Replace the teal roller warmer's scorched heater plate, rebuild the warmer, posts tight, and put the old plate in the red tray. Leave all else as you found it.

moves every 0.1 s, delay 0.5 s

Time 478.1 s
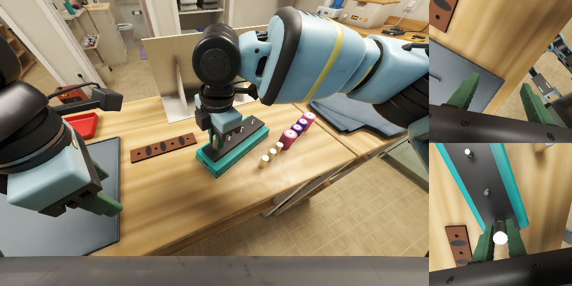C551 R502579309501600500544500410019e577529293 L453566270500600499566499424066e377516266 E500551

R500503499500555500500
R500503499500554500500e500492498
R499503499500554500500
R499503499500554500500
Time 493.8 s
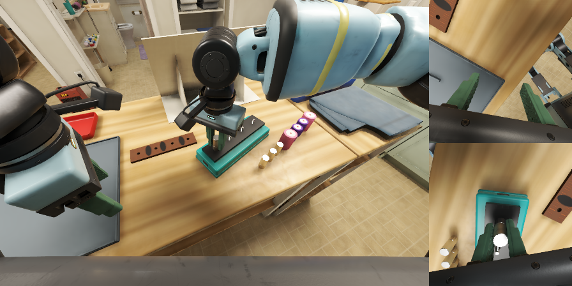C551 R501580308499600499418500558020e576519291 L453565270500600499566499424066e377515265 E500551

R500500500500500500514
R500500500500500500510
hold
hold
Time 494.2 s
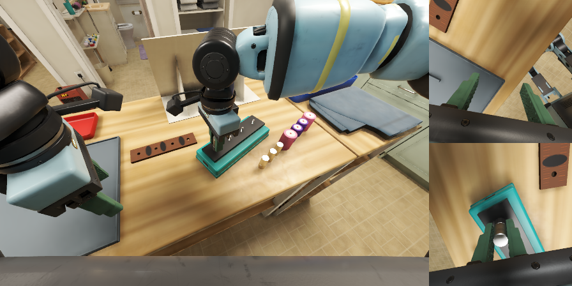C551 R501580308499600500458500591020e576516290 L453566270500600499566499424066e377516265 E500551

R500500500500498500500
R500500500500482500500
R500500500500461500500e500506502
R500500501500450500500
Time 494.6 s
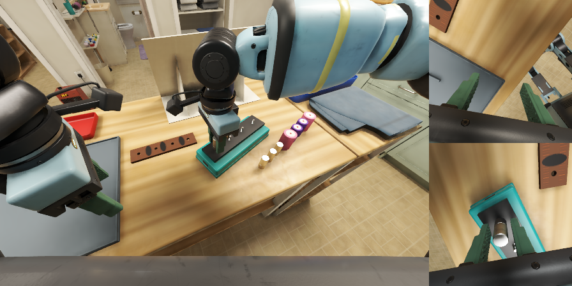C551 R501580308499600500458500591030e576516290 L453566270500600499566499424066e377516265 E500551

R500500501500447500500
R500500500500446500500e500510503
R500500500500446499500
R500500500500447500500e500507502
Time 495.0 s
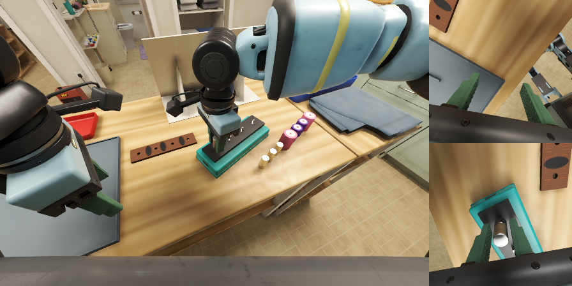C551 R501580308499600500449500586030e576517290 L453566270500600499566499424066e377516266 E500551

R500501500500447500500
R500500500500447500500
R500500499500446500500e502506501
R500500500500446500500
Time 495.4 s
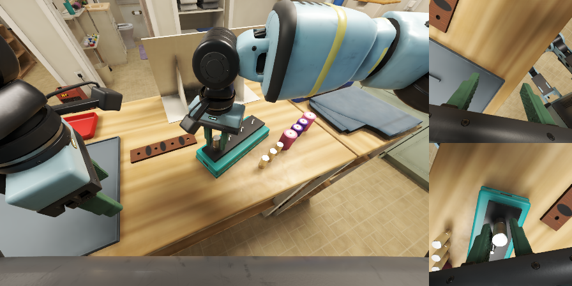C551 R501580308500600499403500526030e576521291 L453565270500600499566499424066e377515265 E500551

R500501500500447500500
R500501500500447500500e501505501
R500500500500447500500
R499499500500446500500
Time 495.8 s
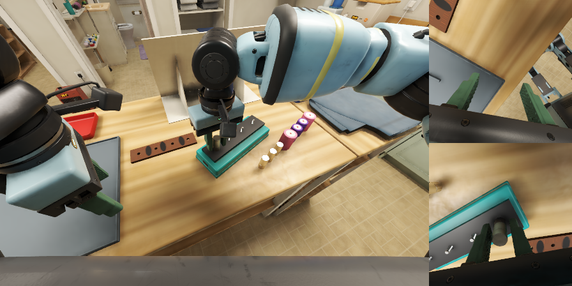C551 R502580308501600499419500442030e577525293 L453565270500600499566499424066e377516265 E500551

R499501500500446500500
R500500501501447500500e499506501
R500500500500447500500
R500499500500446500500e501502501
